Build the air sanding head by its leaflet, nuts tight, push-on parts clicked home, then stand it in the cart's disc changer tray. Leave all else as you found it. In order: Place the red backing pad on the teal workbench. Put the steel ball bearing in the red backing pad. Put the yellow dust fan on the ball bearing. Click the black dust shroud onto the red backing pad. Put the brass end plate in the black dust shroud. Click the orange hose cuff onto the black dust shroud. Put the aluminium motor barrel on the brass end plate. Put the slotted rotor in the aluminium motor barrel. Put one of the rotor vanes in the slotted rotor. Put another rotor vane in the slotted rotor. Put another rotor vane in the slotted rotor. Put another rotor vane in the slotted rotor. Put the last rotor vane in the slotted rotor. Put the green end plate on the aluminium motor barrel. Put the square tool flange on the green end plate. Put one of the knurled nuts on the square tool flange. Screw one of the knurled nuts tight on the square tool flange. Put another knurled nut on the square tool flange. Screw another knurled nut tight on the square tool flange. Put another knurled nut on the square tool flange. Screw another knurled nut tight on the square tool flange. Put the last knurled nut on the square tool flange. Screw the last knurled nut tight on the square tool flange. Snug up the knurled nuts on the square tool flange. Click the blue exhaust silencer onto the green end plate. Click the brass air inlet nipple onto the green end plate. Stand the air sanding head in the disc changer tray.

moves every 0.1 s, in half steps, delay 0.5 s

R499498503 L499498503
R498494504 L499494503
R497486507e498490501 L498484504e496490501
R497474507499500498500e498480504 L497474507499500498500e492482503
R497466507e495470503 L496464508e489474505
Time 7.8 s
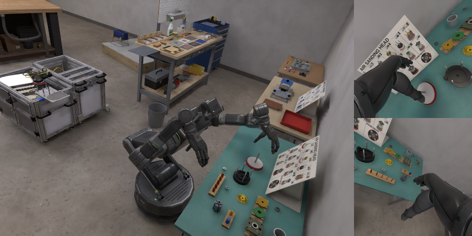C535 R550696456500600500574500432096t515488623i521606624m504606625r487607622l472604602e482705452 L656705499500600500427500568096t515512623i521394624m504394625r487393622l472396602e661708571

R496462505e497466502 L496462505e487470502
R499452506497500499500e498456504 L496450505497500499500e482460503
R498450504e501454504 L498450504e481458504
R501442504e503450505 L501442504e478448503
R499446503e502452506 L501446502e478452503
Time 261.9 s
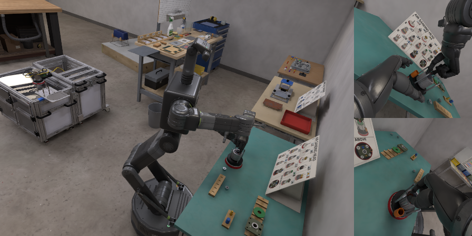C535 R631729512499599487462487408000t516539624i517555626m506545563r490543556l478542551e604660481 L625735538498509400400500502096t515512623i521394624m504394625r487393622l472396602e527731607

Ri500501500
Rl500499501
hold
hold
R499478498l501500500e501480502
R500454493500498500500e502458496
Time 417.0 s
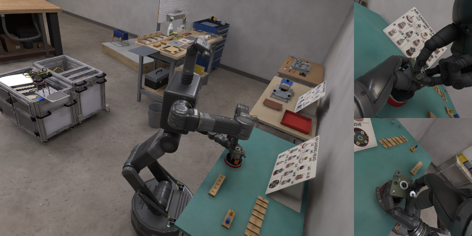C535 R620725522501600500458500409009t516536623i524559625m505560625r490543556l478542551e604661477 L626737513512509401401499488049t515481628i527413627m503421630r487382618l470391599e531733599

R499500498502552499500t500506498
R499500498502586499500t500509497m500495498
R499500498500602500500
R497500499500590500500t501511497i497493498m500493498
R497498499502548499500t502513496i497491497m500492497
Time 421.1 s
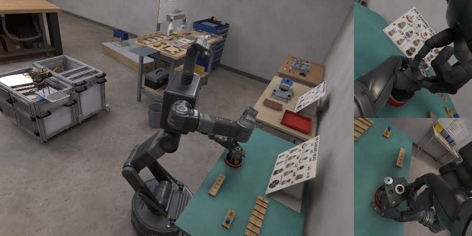C535 R620725522500600501432501427027t515526625i524568626m506567625r490540566l478539559e604663475 L626737513512509401401499488051t515483628i527414627m503420631r487382618l470391599e531734600

R499502498500388500500i501501500e494506436 Lt501467495i498518500
R501498497500388500500
R501498497500388500500
R499498498502406499500 Lt501466495
R499498498502446499500 Lt501468495m500510498
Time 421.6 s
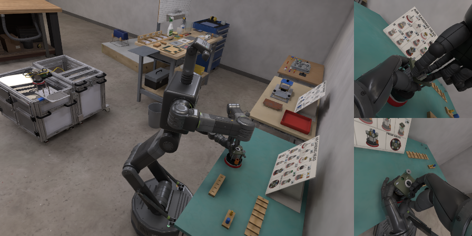C535 R620725522500600500529500404026t515526625i523567626m506567625r490540566l478539559e604661472 L626737513512508401401499488053t514485628i527414627m503418631r487382618l470391599e531733600

R499498498 Lm500509499
Lt501471495m500509499
hold
hold
Rt500502500i500497500m500499500
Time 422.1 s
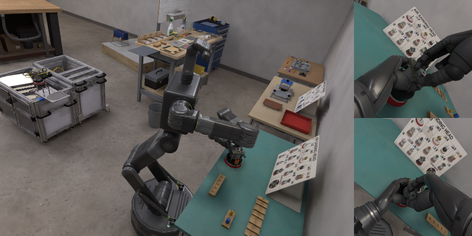C535 R619725522500600500596500472026t515526625i524567626m506567625r490540566l478539559e601655454 L626737513512509401401499488050t513483628i527414627m503420631r487382618l470391599e531734600

Rt500506500i500494500m500496500
Ri500494500m500495500
Rt500505500i500495500m500495500
Rt500502499i499498499m500499499
Rt501510497i499495498m500496498r500500498l501500499
R499498498500502500500t501516494i498492497m500493497r500500497l501500497
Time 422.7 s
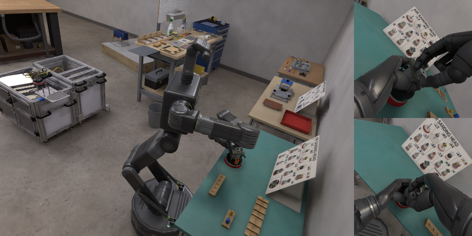C535 R619725522500600500598500479026t515527625i524567626m506567625r490540566l478539559e601654452 L626737513512509401401499488050t513482628i527414627m503420631r487382618l470391599e531734599

R500498500500534500500r500500497
R503498501498576501500t501516495m500493497r500500497l501500497
R503498501498600501500t502516495i499492497m499492497r500500497
R500498500500604500500t504516495i499494498r500500497l501501498
R498498497500604500500t504515495r500500497l500500498e503534561
R498498497500602500500t505516494m500489495l500500498e504500555
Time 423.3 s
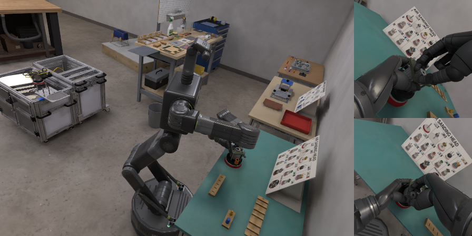C535 R619725522500600500598500478015t515533624i524561625m506563625r490540564l479539558e601654452 L626737513512509401401499488051t513483628i527414627m503419631r487382618l470391599e531734600

R496498498498570501500t505517494i499494498m500487495r499501497l500501498
Rt502519493i498491497m500489496
Ri498492497l500501499
R496500498503500501500t501518493m499487495r500501499l500501499
R496500498t501517494i498494498m499488495
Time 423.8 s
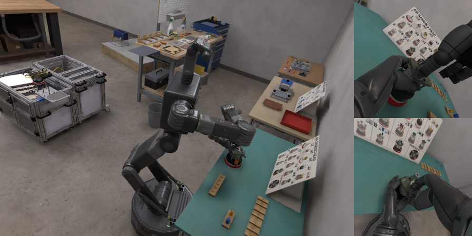C535 R620725523500600501549501413013t513534623i524558624m506565625r491540560l478539554e603664468 L626737513512509401401499488051t513483628i528415627m503419631r487382618l470391599e531733599

R496500498500502500500t501515495r500502499l500501499e501492504
R496500498500532500500t501514495i499495498m500489496e501488516
R496500498501572502500e502490523
R496500498503598501500t502513496i499497499m500490496e500500517
R494500499503602501500t503512496
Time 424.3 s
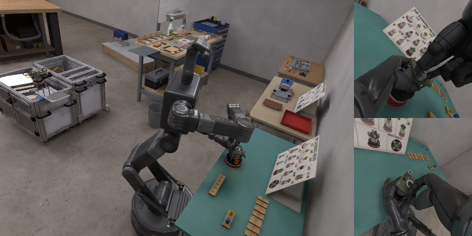C535 R620725523500600500520500402010t515536623i524557624m506565626r490541557l478541552e604663473 L626737513512509401401500488051t513483628i528415627m503420631r487382618l470391599e530734599

R494500499501572502500m500489496
R496500501501530502500t503509497i498496499m500492497
hold
hold
R493500497503542501500m500492497
